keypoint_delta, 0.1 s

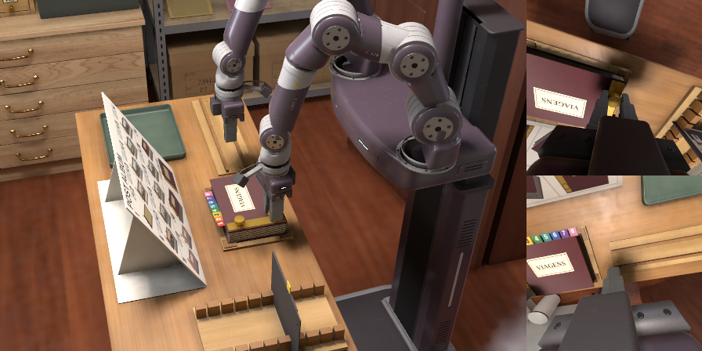R -63 1152 1575, 0 100 0, -27 0 96, 0. L 42 1195 1344, 1 100 0, 37 -1 -93, 23. Base. Camera 2129, 1 63 78, 100 -2 0

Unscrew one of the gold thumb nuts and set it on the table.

R500500500501500496499500504 L500500500510500516491500484 B500500500
